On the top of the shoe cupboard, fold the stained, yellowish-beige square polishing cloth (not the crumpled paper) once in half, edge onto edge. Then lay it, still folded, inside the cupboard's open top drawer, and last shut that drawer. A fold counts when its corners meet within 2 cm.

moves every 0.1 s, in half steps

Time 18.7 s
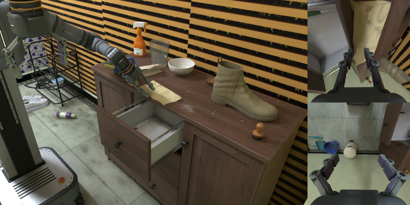C532 R430566393500600500571500570106e358534422 L495640502559579513563444553033e419602565

L502460495494500522507
L518454492496504530500
L535456489499510533500
L538470488505520531500
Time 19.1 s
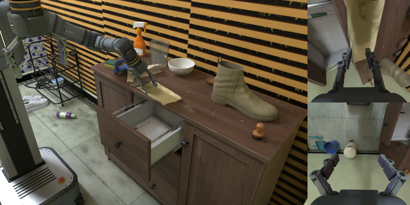C532 R430566393500600500571500570106e358534422 L499634501546588510573456552040e424600561

L533484486510530524500
L525494487514538518500
L520498487515542515500
L519500489515542515500
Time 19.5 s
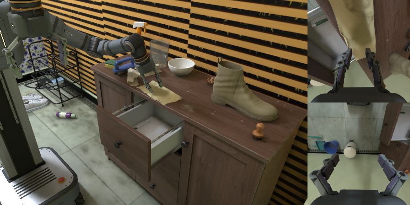C532 R430566393500600500571500570106e358534422 L504633499537592508586462533040e427604550

L521502489515542515500
L521502489515544515500
L520502487515544513500
L519500489513544514500
